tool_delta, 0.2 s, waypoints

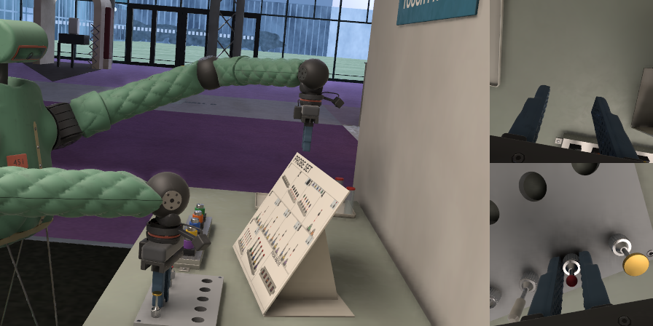R -125 505 1179, 0 100 0, -24 0 -97, 18. L 202 283 1832, 0 100 0, -4 0 -100, 46. Base. Camera 1375, 1 19 98, 100 -8 0

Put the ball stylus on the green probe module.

R500500500500500500482 L500500500501501499500 B500500501
